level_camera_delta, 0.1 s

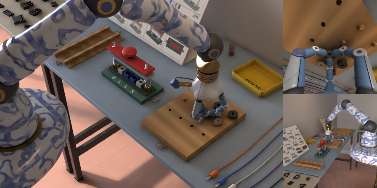R 147 954 949, 1 100 0, 63 0 78, 17, tips 0 -18 132, 14 8 132, -13 7 132. Base. Camera 988, -3 67 74, 100 5 0

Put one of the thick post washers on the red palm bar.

R499491500500500500485t500502499i497498498m505497497 B500500500
